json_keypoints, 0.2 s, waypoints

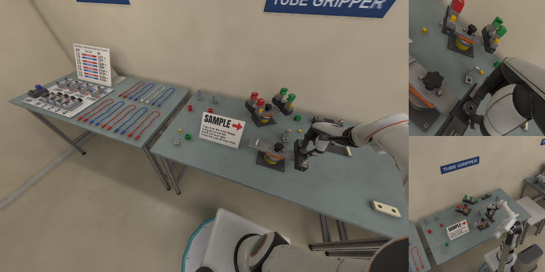R 516 -109 139, 1 0 -100, 98 19 1, 6, tips 14 46 175, 24 84 178, 10 64 89, -15 61 79, -31 60 72. Base. Camera 14 184 643, 61 25 -76, 38 -93 0
{"arm": {"points": [514.9, -108.6, 259.2, 502.7, -111.6, 139.1, 528.6, -106.7, 139.2], "thumb": [14.2, 46.2, 174.9], "index": [23.6, 83.6, 177.7], "middle": [9.6, 64.2, 89.4], "ring": [-14.7, 60.6, 79.1], "little": [-31.2, 59.7, 72.0]}, "base": [0.0, 0.0, 0.000]}

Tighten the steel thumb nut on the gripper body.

{"arm": {"points": [513.0, -104.9, 259.4, 503.3, -105.5, 139.4, 523.2, -103.3, 139.4], "thumb": [30.8, 71.1, 167.0], "index": [27.1, 57.2, 167.0], "middle": [9.5, 64.3, 89.5], "ring": [-15.0, 61.1, 78.6], "little": [-30.5, 59.6, 72.0]}, "base": [-0.1, 0.1, 0.000]}
